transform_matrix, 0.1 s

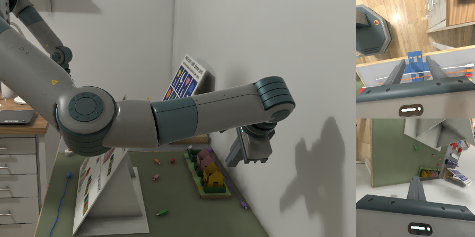R 691 -316 1022, -5 65 -76, -5 76 65, 0. L 220 592 858, 0 0 -100, 2 100 0, 70. Base. Camera 393 -1230 1412, 17 94 -29, 99 -16 5
right matrix: -0.998 -0.053 -0.046 0.691 -0.070 0.756 0.651 -0.316 0.000 0.652 -0.758 1.022; gripper: 0.000
left matrix: -1.000 0.024 0.001 0.220 0.024 1.000 0.002 0.592 -0.001 0.002 -1.000 0.858; gripper: 0.070
base: 0.000 0.000 0.000

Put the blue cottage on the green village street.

right matrix: -0.998 -0.053 -0.046 0.690 -0.070 0.755 0.652 -0.316 0.000 0.654 -0.757 1.022
left matrix: -1.000 0.024 0.002 0.221 0.024 1.000 0.003 0.590 -0.002 0.003 -1.000 0.857
